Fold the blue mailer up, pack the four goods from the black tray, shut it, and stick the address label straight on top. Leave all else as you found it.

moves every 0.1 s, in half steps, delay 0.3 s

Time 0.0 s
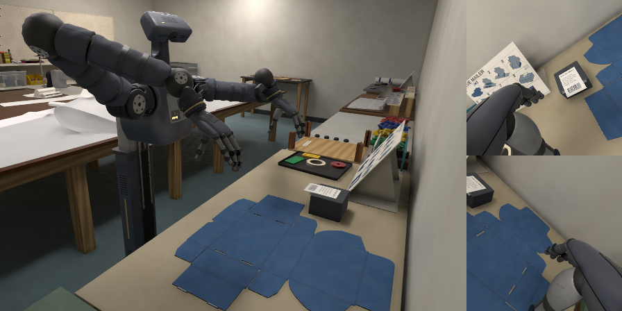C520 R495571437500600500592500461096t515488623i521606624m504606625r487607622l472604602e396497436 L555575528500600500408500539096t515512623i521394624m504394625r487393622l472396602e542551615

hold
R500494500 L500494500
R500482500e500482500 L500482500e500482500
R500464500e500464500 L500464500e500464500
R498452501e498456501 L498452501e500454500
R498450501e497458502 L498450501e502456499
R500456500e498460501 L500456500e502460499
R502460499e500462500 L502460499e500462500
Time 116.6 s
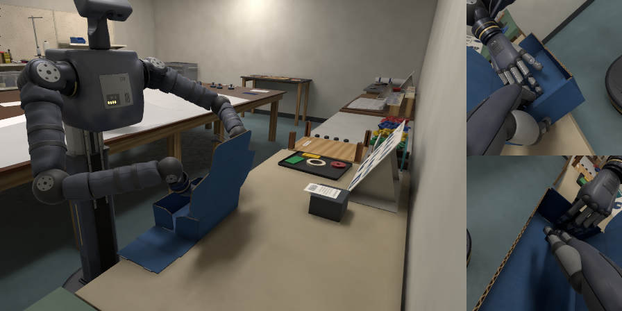C520 R472634472497600497556504583030t556604575i527643597m504653602r482645598l461621588e386592436 L494627505499600500554500584004t517451620i523432627m503433626r488430621l473419609e491564599

R509514518
R503512510
R500512504
R499510503
hold
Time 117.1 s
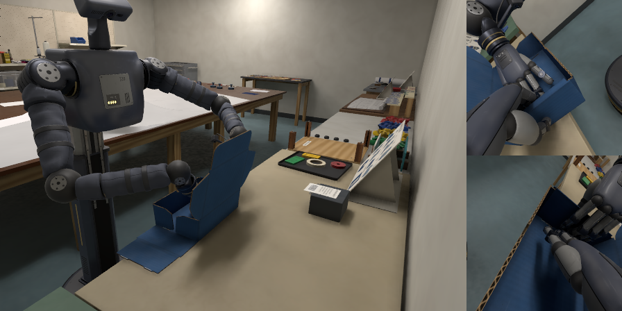C520 R476638478498600497556503583030t556604575i527643597m504654602r482645598l461621588e389594440 L494627506500600500554500584004t517451620i523432627m503433626r488430621l473419609e491564599

L499496498
hold
R500504500m500498502 Lt501485492i499507499m500504499
Lt500495498i500502500m500502500
Rm500497503 Lt500501500i500499500m500499500r500499500l500499500
Lt500502500i500498500m500498500r500497500l500497500
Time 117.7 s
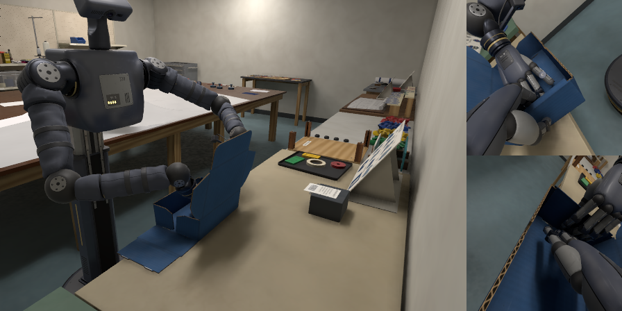C520 R476639478499600498556502583030t556604575i527643597m504655600r482645598l461621588e389594441 L494627506500600501554500584004t517452620i523432627m503433626r488430621l473419609e491564599

Lt500502500i500496500m500496500r500496500l500496500
Rm500497504 Lt500503500i500496500m500495500r500495500l500496500
Lt499516502i499497499m501492499r500494500l500497500
Lt499518503i498500499m501492499r500498500
Rm500496504 Lt499515502i498502498m501493499r500502500l500501500
Li499502499m501494500r500505500l500504500
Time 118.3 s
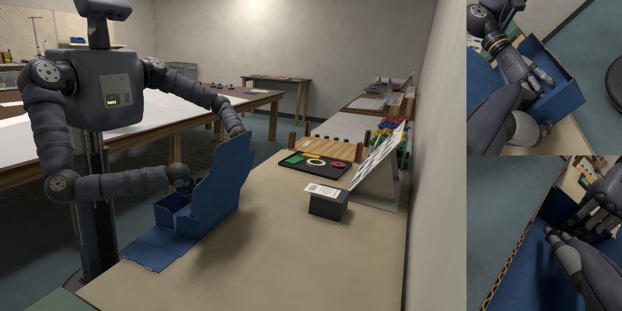C520 R476639478499600498556502583030t556604575i527643597m504654601r482645598l461621588e389594441 L494626506500600500554500584013t516457621i523427627m503430626r488425621l473414609e491564599

Rm501496505 Lt500504501m501494501r500505500l499503500
Li500501500l500506500
L499500498l500507500
L499488498m500496501l500507500
Rm500496505 L500474500l500506500
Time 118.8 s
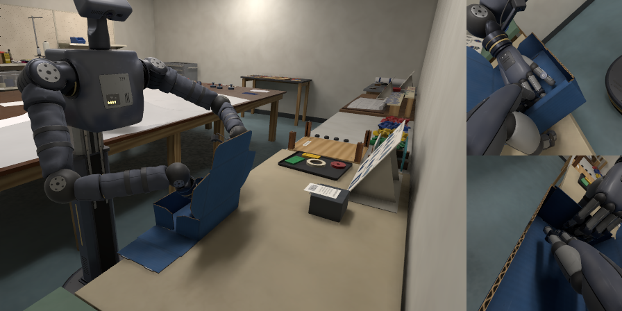C520 R476639478499600499556501583030t556604575i527643597m504654601r482645598l461621588e389594441 L494626506500600500554500584033t515475624i521429625m505426624r488428621l472417609e491564599

L503464501m499499501l500505500
Rm500495505 L503456501m499505500l500503500
Rm500493507 L500448500m500508500
Rm500494506 L503446501
Rm500496503 L511460503m500504500
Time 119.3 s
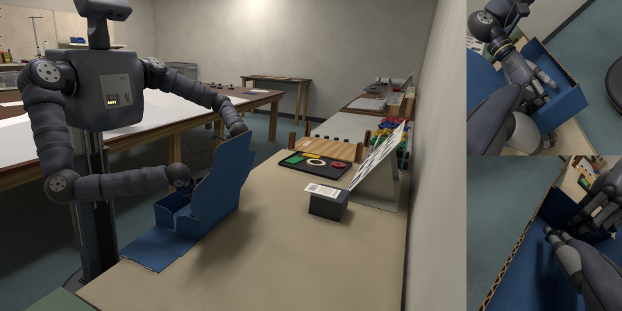C520 R476638478499600499556501583030t556604575i527643597m505654602r482645598l461621588e389594441 L494620505500600500554500584036t515476625i521430625m504422626r488429621l472427609e492561600

Rm500496503 L519476505500498500500
Rm500496504 L516490504
Rm500495505
hold
hold
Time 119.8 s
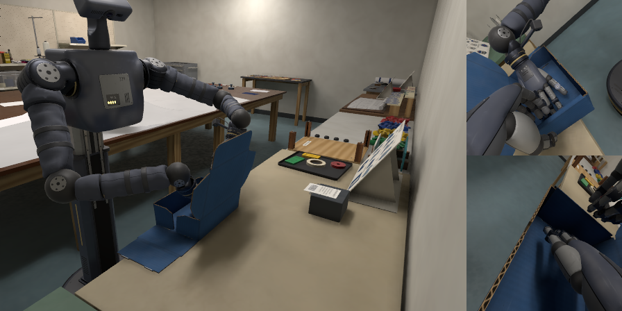C520 R476638479499600499556502583030t556604575i527643597m504654601r482645598l461621588e389594441 L496610506500600500553500585032t515476625i521430625m504430626r488429621l472428609e493557601

L500512504500498500500
Rm500496505 L501522506
L500524504
Rm501496506 L501518502
Rm501495506 L501516502
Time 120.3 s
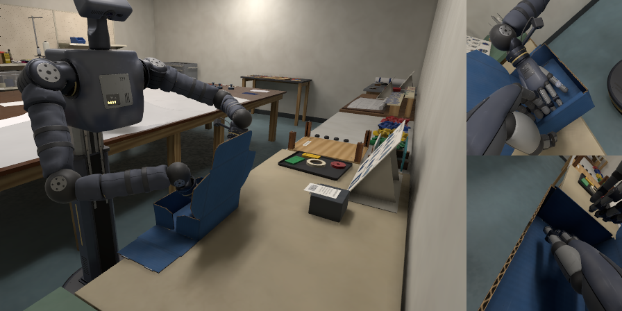C520 R476638479499600498556502583030t556604575i527643597m504653601r482645598l461621588e389594441 L497611507500600500553500585031t515476625i521430625m504430626r488429621l472428609e493558601

Rm501496506 Lm500499501
R501500502
R501492502m501496505l500499501 Lm500498502
R501488502l499502497
R501484502m501498502 Lm500497503
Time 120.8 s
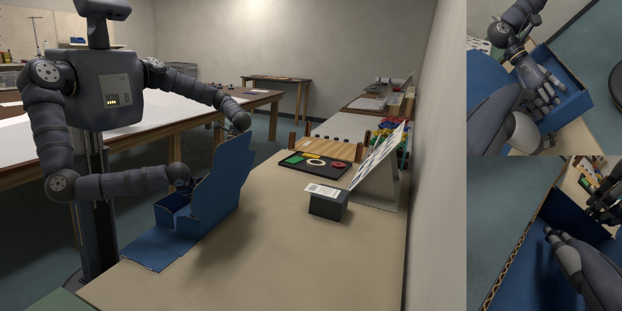C520 R476638479499600498556502583030t556604575i527643597m504654602r482645598l461621588e389594441 L496613506500600499553501585031t515476625i521430625m504431624r488429621l472428609e493559602

R501482502
R503482501498498501500m501501499
R503488501m501501498 Lm499496503
Rm500502497
Lm499495503
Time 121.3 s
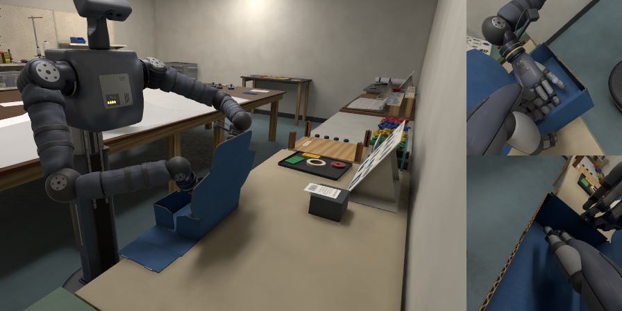C520 R476634479498600497556504583028t556604575i527643597m505649607r482645598l460621588e390593440 L496613506500600499553501585030t515476625i521430625m504432624r488429621l472428609e493559602

hold
Rm500503497
Rm500503496 Lm500495503
R504502500m500504495 Lm500494503
hold
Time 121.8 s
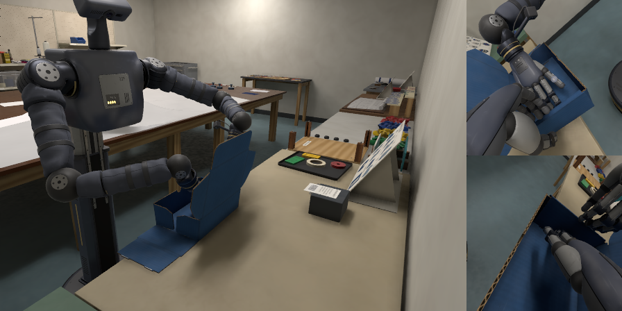C520 R476633479498600497555504583028t556604575i527643597m505650606r482645598l460621588e391593440 L496613507500600499553501585031t515476625i521430625m504431625r488429621l472428609e493559602

Rm499505495 Li499499501
hold
Lm499493504
Li500501500
R505500504m498505494 L500516504
R508500509 L501522502i501501499
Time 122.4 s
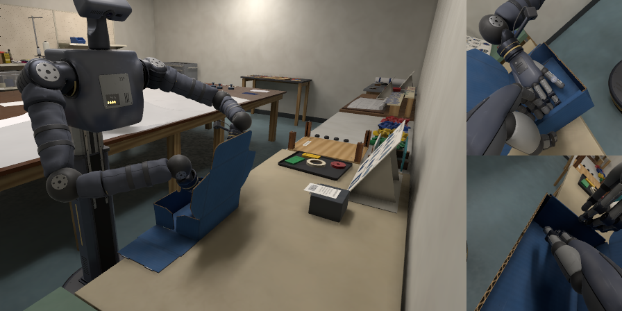C520 R476633479498600496555504583029t556604575i527643597m505652604r482645598l460621588e391593440 L497613507500600499553501585031t515476625i520429626m504431625r488429621l472428609e493559602

R509500511 L501526502m500492503
R508500509m498506493 L501530502m500490504
Rm498507492 L499532503m499488505
Rm498507491 L499534503m499486506
Rm498507492 L500536504m499484507
R508502505m498508489 L500540504m499481508e501504495
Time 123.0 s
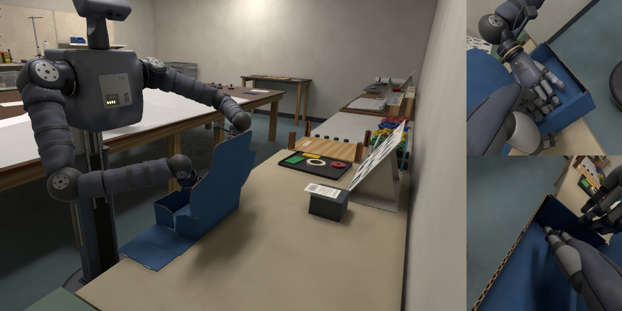C520 R477633480498600497555504583028t556604575i527643597m505651605r482645598l460621588e392593440 L496614506500600498553501585029t515476625i521430625m504435623r488429621l472428609e492559601

R508504505m499508489 L501542506m499480509
R508508505 L501544506m498476510
R508510505m499508489l500499501 L502546508m498474511
R509510506m499508489l500502497 L502548508m498472511
R509510506m499507490 Lm498471511
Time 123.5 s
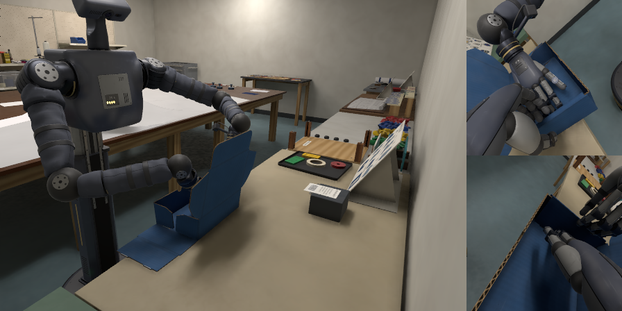C520 R476634480498600497555504583029t556604575i527643597m504651604r482645598l460621588e392593440 L496614505501600497553502585027t515476625i521430625m504439620r488429621l472428609e493559601

R510512508m499506492 L503548510m498469511
R510512508m499507491 Lm498468511
R510514508m498507492 Lm498467511
R510514508 Lm498465511
R509514511m498506493 Lm498464511
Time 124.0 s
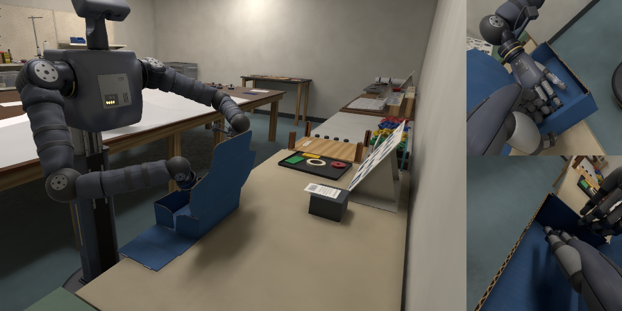C520 R476635480500600498556502583029t556604575i527643597m505653601r482645598l461620588e391594441 L496615505501600497553502585026t515476625i521430625m504440619r488429621l472428609e493559601

Lm498464511
R509512511m497506493 Lm498463511
hold
Lm497463511
hold
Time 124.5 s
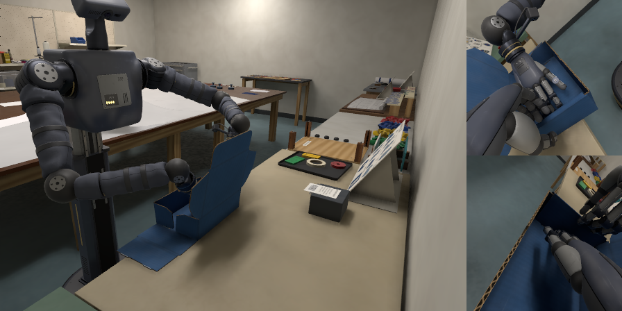C520 R476635479501600499556501583030t556604575i527643597m505654601r482645598l461621588e390594441 L496615505501600497552502585027t515476625i521430625m504439617r488429621l472428609e493559601

R509510511495500508500m497506492 L502536508m497463512
R507508512495504508500m496506491 L501526506
R506508510m496507491 L501516506
Rm495506492 L500504504m498466511
L498496501
